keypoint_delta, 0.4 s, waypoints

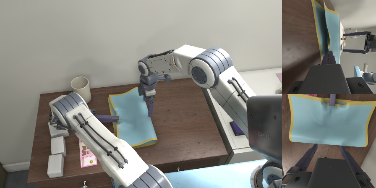R 30 873 677, 1 100 0, -22 0 98, 79. L -113 919 642, 91 34 22, 33 -94 8, 2. Camera 942, 0 76 65, 100 0 0

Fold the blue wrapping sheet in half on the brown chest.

R504541502502499500499499499 L500500500498504500501496500
